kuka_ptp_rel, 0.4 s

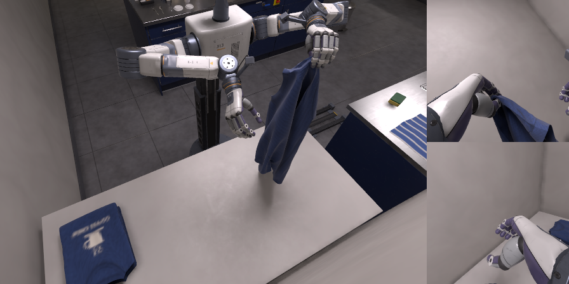R joints -54 133 69 117 50 -75 150, 624 -180 594, 68 41 -61, 56 -83 8, 53, tips 15 13 124, 21 81 125, 4 81 125, -12 82 122, -28 84 109. L joints 116 41 -82 106 52 -43 63, 599 22 752, 63 -44 -64, -56 31 -77, 0, tips 14 -49 120, 19 -58 125, 4 -59 125, -12 -52 122, -28 -55 109. Torso joints 870. Base. Camera 997 -526 1183, -52 27 -81, 46 89 0

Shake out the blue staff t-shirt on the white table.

R: PTP_REL {A1 1.28, A2 -8.84, A3 -3.52, A4 5.59, A5 -9.08, A6 6.89, A7 -7.17}
R: GRIP(62.6)
R: SET_thumb({thumb_x 0.0, thumb_y -3.6, thumb_z 0.0})
R: SET_index({index_x -0.2, index_y 3.4, index_z 0.0})
R: SET_middle({middle_x 0.0, middle_y 3.1, middle_z 0.0})
R: SET_ring({ring_x 0.0, ring_y 4.1, ring_z 0.0})
R: SET_little({little_x 0.9, little_y 2.6, little_z 0.0})
L: PTP_REL {A1 0.26, A2 0.19, A3 -0.45, A4 -1.73, A5 5.08, A6 4.23, A7 -5.58}
